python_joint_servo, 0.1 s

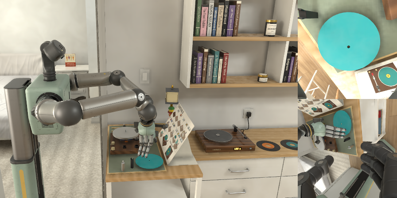R joints 132 64 -125 98 -61 45 -128, 539 -287 335, 7 61 -79, -9 -78 -61, 50, tips 0 -35 145, 23 33 147, 0 33 147, -23 33 146. L joints 99 1 -118 67 -67 20 37, 599 -1 103, -1 -2 -100, 51 86 -2, 126, tips 0 102 126, 23 -101 130, 0 -101 129, -23 -101 130. Torso joints 749. Base. Camera 367 -1552 954, 13 94 -32, 99 -14 2
right.servo_j([2.304, 1.116, -2.176, 1.712, -1.067, 0.793, -2.235])
right.gripper.move(0.050)
right.move_thumb(0.000, -0.035, 0.145)
right.move_index(0.023, 0.033, 0.147)
right.move_middle(0.000, 0.033, 0.147)
right.move_ring(-0.023, 0.033, 0.146)
left.servo_j([1.726, 0.014, -2.058, 1.169, -1.162, 0.344, 0.650])
left.gripper.move(0.126)
left.move_thumb(0.000, 0.102, 0.126)
left.move_index(0.023, -0.101, 0.130)
left.move_middle(0.000, -0.101, 0.129)
left.move_ring(-0.023, -0.101, 0.130)
torso.move(0.749)
base.move(0.000, 0.000, 0.000)

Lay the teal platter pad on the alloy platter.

right.servo_j([2.304, 1.118, -2.177, 1.712, -1.068, 0.794, -2.239])
right.move_index(0.023, 0.033, 0.146)
left.servo_j([1.670, 0.008, -2.073, 1.146, -1.126, 0.303, 0.647])
left.move_thumb(0.000, 0.101, 0.126)
left.move_index(0.023, -0.102, 0.130)
left.move_middle(0.000, -0.101, 0.130)
left.move_ring(-0.023, -0.102, 0.130)
